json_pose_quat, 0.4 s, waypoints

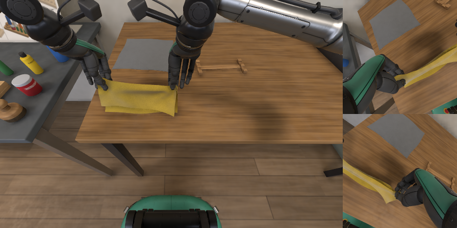R 477 -5 102, -33 13 -93, 94 4 -33, 0, tips 15 42 123, 21 55 126, 4 55 125, -13 50 122, -27 52 110. L 478 194 100, -34 -13 -93, -94 5 34, 0, tips 16 -38 123, 23 -51 126, 3 -51 125, -13 -47 122, -28 -49 109. Base. Head 0 43. Camera 180 0 391, 56 0 -83, 0 -100 0
{"right": {"position": [0.477, -0.005, 0.102], "rotation": [0.166, -0.689, -0.702, 0.070], "gripper": 0.000, "thumb": [0.015, 0.042, 0.123], "index": [0.021, 0.055, 0.126], "middle": [0.004, 0.055, 0.125], "ring": [-0.013, 0.050, 0.122], "little": [-0.027, 0.052, 0.110]}, "left": {"position": [0.478, 0.194, 0.100], "rotation": [0.168, 0.685, -0.705, -0.075], "gripper": 0.000, "thumb": [0.016, -0.038, 0.123], "index": [0.023, -0.051, 0.126], "middle": [0.003, -0.051, 0.125], "ring": [-0.013, -0.047, 0.122], "little": [-0.028, -0.049, 0.109]}, "base": [0.000, 0.000, 0.000], "head": [-0.001, 0.749]}

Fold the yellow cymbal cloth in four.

{"right": {"position": [0.489, -0.006, 0.087], "rotation": [0.185, -0.683, -0.701, 0.090], "thumb": [0.017, 0.059, 0.116], "index": [0.021, 0.043, 0.121], "middle": [0.004, 0.050, 0.123]}, "left": {"position": [0.486, 0.194, 0.085], "rotation": [0.186, 0.681, -0.702, -0.092], "thumb": [0.017, -0.058, 0.116], "index": [0.020, -0.040, 0.120], "middle": [0.004, -0.045, 0.122], "ring": [-0.013, -0.048, 0.122]}}
